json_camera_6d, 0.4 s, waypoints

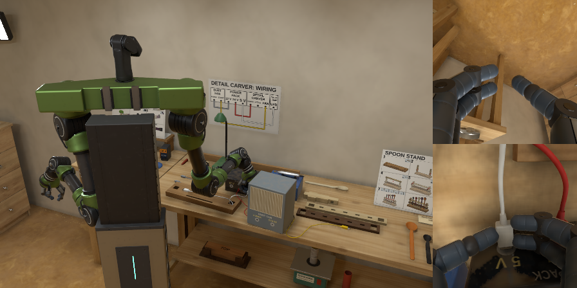R 176 269 2155, -2 86 51, -92 -21 33, 12, tips 0 -15 128, 12 14 130, -12 14 131. L -793 262 1937, -4 74 68, -99 7 -13, 15, tips 0 17 145, 12 -16 146, -12 -16 146. Base. Camera 2030, 0 -91 -42
{"right": {"position": [0.176, 0.269, 2.155], "rotation": [-0.388, 0.459, -0.799, -0.922, -0.212, 0.325], "gripper": 0.012, "thumb": [0.000, -0.015, 0.128], "index": [0.012, 0.014, 0.130], "middle": [-0.012, 0.014, 0.131]}, "left": {"position": [-0.793, 0.262, 1.937], "rotation": [0.142, 0.675, -0.724, -0.989, 0.066, -0.132], "gripper": 0.015, "thumb": [0.000, 0.017, 0.145], "index": [0.012, -0.016, 0.146], "middle": [-0.012, -0.016, 0.146]}, "base": [0.000, 0.000, 0.000]}

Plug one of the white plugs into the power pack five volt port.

{"right": {"position": [0.174, 0.292, 2.156], "rotation": [-0.388, 0.458, -0.800, -0.921, -0.213, 0.325], "gripper": 0.000, "thumb": [0.000, -0.006, 0.123], "index": [0.012, 0.007, 0.127], "middle": [-0.012, 0.007, 0.127]}, "left": {"position": [-0.793, 0.262, 1.936], "rotation": [0.142, 0.676, -0.723, -0.989, 0.067, -0.132], "gripper": 0.016, "thumb": [0.000, 0.017, 0.145], "index": [0.012, -0.016, 0.146], "middle": [-0.012, -0.016, 0.146]}, "base": [0.000, 0.000, 0.000]}
